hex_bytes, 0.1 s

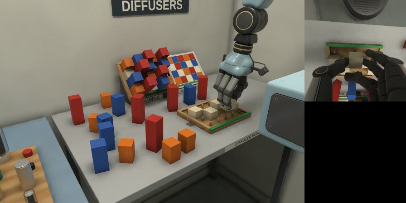R 279 329 766, -11 99 6, -82 -5 -56, 34, tips 0 -29 176, 30 37 178, 0 29 179, -30 -17 149. Base. Camera 1286, -1 40 92, 100 2 0

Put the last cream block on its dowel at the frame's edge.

8027FE80B7F88007FEDE7800800800800800800800800800800800800800800800
